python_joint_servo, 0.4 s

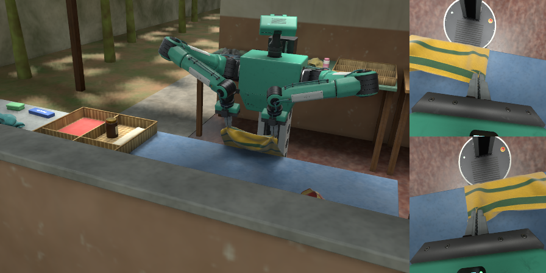R joints 117 31 -118 117 124 -74 71, 425 -105 162, -30 0 -95, -1 100 0, 3. L joints 110 36 -109 118 119 -81 74, 425 121 162, -30 0 -95, 0 100 0, 3. Torso joints 556. Base. Camera 2109 486 903, -84 -36 -41, -40 92 2
right.servo_j([2.049, 0.536, -2.052, 2.037, 2.161, -1.290, 1.242])
right.gripper.move(0.003)
left.servo_j([1.919, 0.629, -1.901, 2.054, 2.068, -1.411, 1.299])
left.gripper.move(0.003)
torso.move(0.556)
base.move(0.000, 0.000, 0.000)

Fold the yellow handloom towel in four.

right.servo_j([2.025, 0.502, -2.067, 1.895, 2.101, -1.296, 1.162])
left.servo_j([1.902, 0.595, -1.911, 1.910, 2.001, -1.419, 1.204])
torso.move(0.554)
